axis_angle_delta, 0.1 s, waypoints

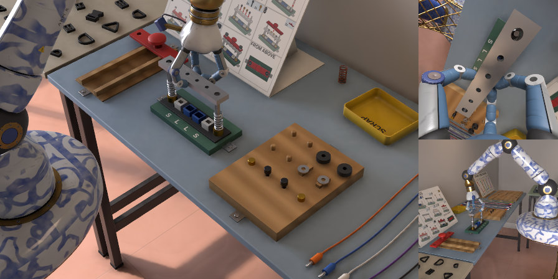R 507 30 111, -22 1 -98, 98 -1 -22, 26, tips 0 -30 133, 10 13 126, -10 13 126. Base. Camera -204 -871 988, 47 57 -67, 74 -67 -5

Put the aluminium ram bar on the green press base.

position: 0.0 0.0 -0.6; rotation: -0.11 -0.92 0.37 0.1; gripper: 1.2; thumb: 0.0 2.0 -1.2; index: -0.7 -1.1 -0.6; middle: 0.6 -1.1 -0.6
base: 0.0 0.0 0.0
